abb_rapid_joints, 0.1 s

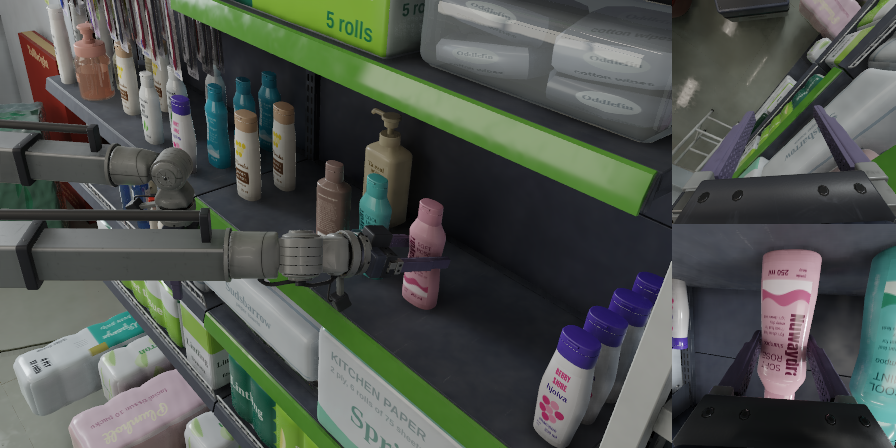R joints -7 229 238 58 -29 -62, 1104 68 1291, 81 53 -26, -54 84 0, 56. L joints 0 77 125 0 -90 0, 653 169 1115, 0 0 -100, 0 100 0, 80. Torso joints 864. Camera 1010 -786 1872, -6 84 -53, 100 9 3
T_ROB_R: MoveAbsJ [-7.5,229.5,237.9,58.2,-29.3,-61.5], vmax, fine, tool0;
T_ROB_R: g_MoveTo 55.6;
T_ROB_L: MoveAbsJ [-0.1,77.5,125.0,0.0,-90.1,0.1], vmax, fine, tool0;
T_ROB_L: g_MoveTo 80.0;
Set_torso [864.0];

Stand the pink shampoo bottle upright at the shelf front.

T_ROB_R: MoveAbsJ [-7.4,228.0,236.4,60.2,-28.9,-63.5], vmax, fine, tool0;
T_ROB_R: g_MoveTo 45.9;
